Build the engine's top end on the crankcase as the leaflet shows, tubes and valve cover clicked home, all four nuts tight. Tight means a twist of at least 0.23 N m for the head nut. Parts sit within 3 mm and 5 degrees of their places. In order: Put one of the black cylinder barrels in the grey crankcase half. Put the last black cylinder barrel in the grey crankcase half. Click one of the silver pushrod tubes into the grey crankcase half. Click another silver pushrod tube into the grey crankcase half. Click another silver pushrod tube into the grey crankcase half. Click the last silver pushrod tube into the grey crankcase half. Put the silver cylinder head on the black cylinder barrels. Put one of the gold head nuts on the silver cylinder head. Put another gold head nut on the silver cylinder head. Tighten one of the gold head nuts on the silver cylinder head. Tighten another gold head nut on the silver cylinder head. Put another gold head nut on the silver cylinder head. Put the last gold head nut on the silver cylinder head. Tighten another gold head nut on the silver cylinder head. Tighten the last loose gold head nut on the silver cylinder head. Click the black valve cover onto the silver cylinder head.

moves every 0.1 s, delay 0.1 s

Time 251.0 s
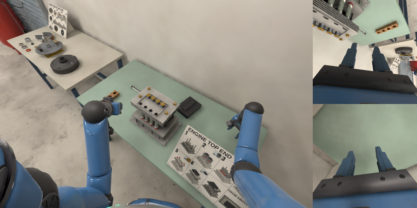C552 R612700353499600500457500590052e577641282 L451642359502574567400500502040e448656263

hold
hold
hold
B501500501
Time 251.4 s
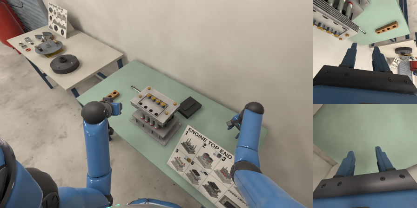C552 R612700353499600500457500590052e577641281 L451643358502574567400500503040e449656263

B505502505
B511504510
B517506515
B521508519
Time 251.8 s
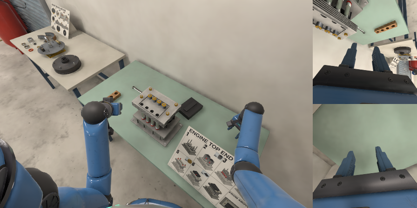C552 R612700353499600501457499590052e577641283 L451642359502574567400500503040e448656265

B526509523
B529510526
B531512529
B532513530
